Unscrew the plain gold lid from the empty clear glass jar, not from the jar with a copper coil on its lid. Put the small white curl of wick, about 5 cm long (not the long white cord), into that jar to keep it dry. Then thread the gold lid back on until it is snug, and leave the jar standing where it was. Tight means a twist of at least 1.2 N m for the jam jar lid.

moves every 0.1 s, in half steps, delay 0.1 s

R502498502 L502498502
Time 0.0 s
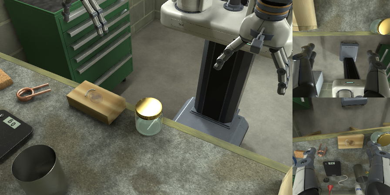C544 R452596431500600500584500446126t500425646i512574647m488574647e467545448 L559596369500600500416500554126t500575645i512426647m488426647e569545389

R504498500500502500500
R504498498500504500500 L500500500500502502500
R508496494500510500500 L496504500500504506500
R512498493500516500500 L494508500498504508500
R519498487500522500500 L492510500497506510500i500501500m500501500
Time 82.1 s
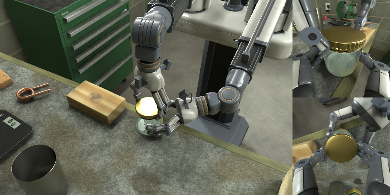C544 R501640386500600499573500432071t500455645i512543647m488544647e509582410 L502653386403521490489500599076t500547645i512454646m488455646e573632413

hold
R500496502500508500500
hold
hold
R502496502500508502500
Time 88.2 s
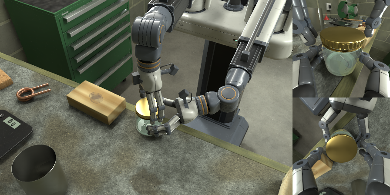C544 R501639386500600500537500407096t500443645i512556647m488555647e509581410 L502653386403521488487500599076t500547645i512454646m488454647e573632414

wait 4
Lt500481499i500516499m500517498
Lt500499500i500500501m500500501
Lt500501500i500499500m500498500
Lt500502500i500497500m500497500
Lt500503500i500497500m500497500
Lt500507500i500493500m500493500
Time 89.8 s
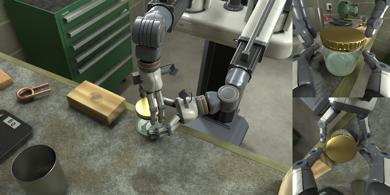C544 R501639386500600500537500407097t500443646i512557647m488556647e509581410 L502653386403521487487500599108t500563645i512438646m488439647e573632414

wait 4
R500496502 L504496504
R500492500 L506496504t500501500i500499500m500498500
R500486500 L512494505
R502482502 L516494503t500503500i500498500m500497500
R502476504 L522492503
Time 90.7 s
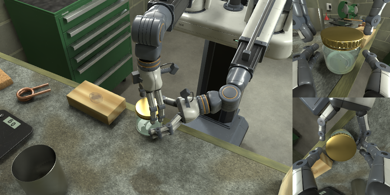C544 R501638386500600500537500407097t500443646i512557647m488556647e509581410 L503652386403521487487500599110t500564645i512437646m488437647e574631414

R500472504 L526492505t500503500i500497500m500497500
R498466504 L530490506t500503500i500497500m500497500
R498462506 L532490504i500497500m500497500
R496460508 L532488504t500504500i500496500m500496500
R493460510 L532490504
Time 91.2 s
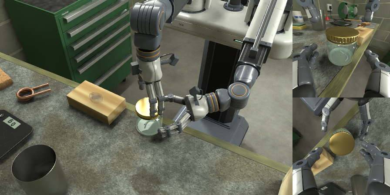C544 R501630386500600500537500407097t500443646i512557647m488556647e508575410 L510651387403521487487500599119t500569645i512433646m488432647e580630416

R491460512 L530490504t500505500i500495500m500495500
R493462514t500498500i500501500m500503500 L528490504t500502500i500498500m500498500
R493464514 L528486502t500503500i500497500m500497500
R491466514t500497500i500503500m500503499 L526486499
R487470515t500495500i500505500m500505499 L522486497
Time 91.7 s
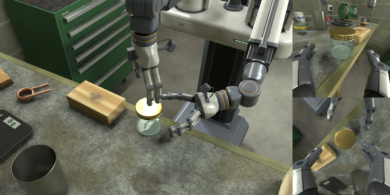C544 R499621389500600500537500407100t500441646i512558647m488558647e507567412 L517648387403521487487500599126t500574645i512427646m488427647e586628417

R485472515 L522486497
R487472517t500493500i500507500m500507500 L522482497
R487474519t500497500i500503500m500503500 L524480495
R487478521t500493500i500507500m500507500 L524480493
R485480519t500498500i500502500m500502500 L523478491
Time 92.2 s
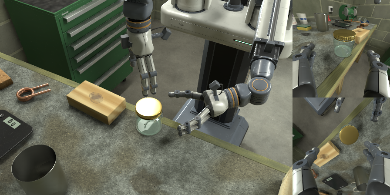C544 R495615393500600500537500407114t500434646i512565647m488565647e504561415 L523645386403521487487500599126t500575645i512426646m488426647e591625416

R485484519t500494500i500506500m500506500 L519478491
R487486517t500498500i500502500m500502500 L516482493
R489490515t500495500i500505500m500505500 L512486495
R491492512m500502500 L510486497
R496494508t500497500i500503500m500503500 L508488496
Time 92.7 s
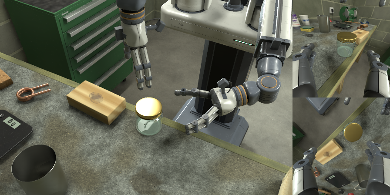C544 R492612397500600500537500407126t500427646i512572647m488572646e501558419 L527641383403521487487500599126t500575645i512426646m488426647e594622414

R498496506 L506492498
Rt500499500
R500498502
hold
hold
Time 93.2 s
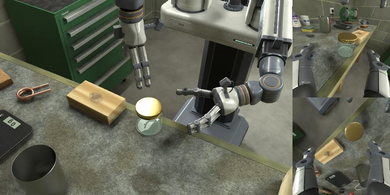C544 R491612397500600500537500407126t500425645i512574647m488574646e500558420 L528640383403521487487500599126t500575645i512426646m488426647e595621414

hold
hold
hold
hold
hold
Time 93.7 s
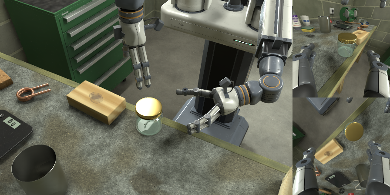C544 R491612397500600500537500407126t500425645i512574647m488574646e500558420 L528640383403521487487500599126t500575645i512426646m488426647e595621414

done
